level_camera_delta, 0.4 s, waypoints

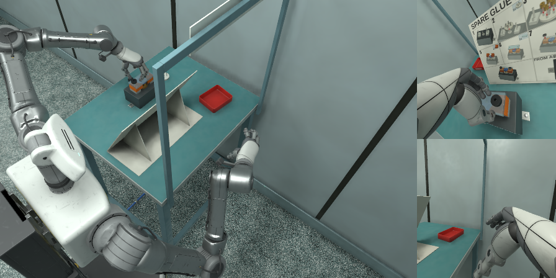R 164 1055 771, -21 70 68, 61 -45 65, 104, tips 9 -10 133, 25 112 135, 7 113 135, -11 113 131. L -281 1083 1149, 0 100 0, -100 0 1, 34, tips 14 -24 134, 25 -73 135, 7 -76 135, -11 -43 71. Base. Camera 1220, 4 80 60, 100 -5 0

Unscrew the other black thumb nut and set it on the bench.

R500499500t500500500i500500500r500500500 L501500476500500500502t500500500i500497500m500499500r500500500 B500500500
